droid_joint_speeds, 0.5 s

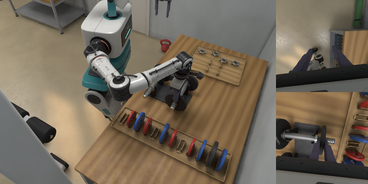R joints 105 50 -98 96 100 -93 62, 481 -263 121, 0 1 -100, -28 -96 -1, 15. L joints 108 103 -83 119 -81 113 -82, 270 480 157, 0 0 -100, 98 -17 0, 75. Torso joints 332. Base. Camera 470 -989 988, -17 63 -76, 97 25 -1

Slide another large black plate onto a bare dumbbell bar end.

[-0.03, -0.05, 0.02, -0.02, -0.01, 0.01, 0.03, 1.00, -0.01, 0.01, -0.01, 0.01, -0.01, -0.02, 0.00, 0.42, 0.006, 0.000, 0.000, 0.000]
